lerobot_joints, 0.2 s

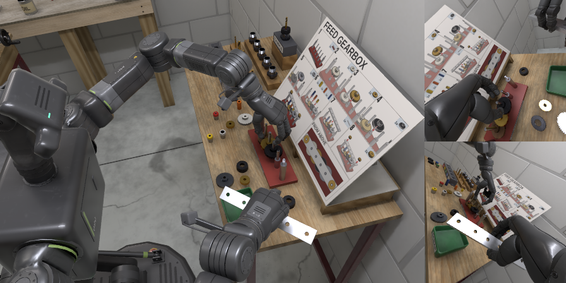R joints 106 59 -82 118 -96 43 -162, 508 -107 137, 25 28 -93, 62 69 37, 26, tips 15 25 124, 24 66 125, 6 67 125, -10 43 56, -22 42 51. L joints 112 41 -88 93 89 -65 20, 580 127 120, -1 0 -100, -82 57 0, 30, tips 15 -24 125, 24 -69 125, 6 -70 125, -10 -40 66, -21 -39 60. Torso joints 187. Base. Camera 404 -448 782, 2 67 -74, 98 -14 -10
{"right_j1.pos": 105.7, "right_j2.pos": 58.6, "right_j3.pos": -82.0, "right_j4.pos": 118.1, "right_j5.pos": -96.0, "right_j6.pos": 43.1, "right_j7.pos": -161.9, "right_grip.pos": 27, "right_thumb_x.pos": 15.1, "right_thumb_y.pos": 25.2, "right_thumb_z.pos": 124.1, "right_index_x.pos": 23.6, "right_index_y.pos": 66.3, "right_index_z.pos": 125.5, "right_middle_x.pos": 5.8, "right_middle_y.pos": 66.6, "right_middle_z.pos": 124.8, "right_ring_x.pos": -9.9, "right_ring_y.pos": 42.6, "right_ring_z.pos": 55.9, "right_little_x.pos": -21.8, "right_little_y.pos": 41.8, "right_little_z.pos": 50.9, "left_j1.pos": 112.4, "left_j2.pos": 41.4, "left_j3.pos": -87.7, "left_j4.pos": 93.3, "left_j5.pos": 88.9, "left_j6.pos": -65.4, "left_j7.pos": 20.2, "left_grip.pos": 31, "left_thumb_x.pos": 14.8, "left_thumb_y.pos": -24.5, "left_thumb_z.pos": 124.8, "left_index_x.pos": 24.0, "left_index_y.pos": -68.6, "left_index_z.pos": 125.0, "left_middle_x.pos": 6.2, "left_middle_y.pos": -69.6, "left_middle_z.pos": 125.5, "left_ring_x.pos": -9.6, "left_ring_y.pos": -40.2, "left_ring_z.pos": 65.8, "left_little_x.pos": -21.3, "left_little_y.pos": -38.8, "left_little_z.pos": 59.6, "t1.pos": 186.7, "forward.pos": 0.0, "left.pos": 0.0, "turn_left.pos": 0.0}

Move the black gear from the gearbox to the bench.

{"right_j1.pos": 105.8, "right_j2.pos": 58.6, "right_j3.pos": -82.0, "right_j4.pos": 118.2, "right_j5.pos": -95.9, "right_j6.pos": 43.2, "right_j7.pos": -161.8, "right_grip.pos": 12, "right_thumb_x.pos": 17.6, "right_thumb_y.pos": 50.0, "right_thumb_z.pos": 116.2, "right_index_x.pos": 22.5, "right_index_y.pos": 54.3, "right_index_z.pos": 122.6, "right_middle_x.pos": 5.2, "right_middle_y.pos": 55.8, "right_middle_z.pos": 120.9, "right_ring_x.pos": -10.1, "right_ring_y.pos": 42.9, "right_ring_z.pos": 55.8, "right_little_x.pos": -21.5, "right_little_y.pos": 41.7, "right_little_z.pos": 50.9, "left_j1.pos": 110.4, "left_j2.pos": 40.7, "left_j3.pos": -87.9, "left_j4.pos": 90.6, "left_j5.pos": 87.9, "left_j6.pos": -63.7, "left_j7.pos": 18.0, "left_grip.pos": 31, "left_thumb_x.pos": 14.9, "left_thumb_y.pos": -24.6, "left_thumb_z.pos": 124.8, "left_index_x.pos": 23.9, "left_index_y.pos": -68.7, "left_index_z.pos": 125.0, "left_middle_x.pos": 6.2, "left_middle_y.pos": -69.6, "left_middle_z.pos": 125.5, "left_ring_x.pos": -9.7, "left_ring_y.pos": -40.2, "left_ring_z.pos": 65.3, "left_little_x.pos": -21.2, "left_little_y.pos": -38.8, "left_little_z.pos": 59.7, "t1.pos": 186.7, "forward.pos": -0.1, "left.pos": 0.0, "turn_left.pos": 0.0}
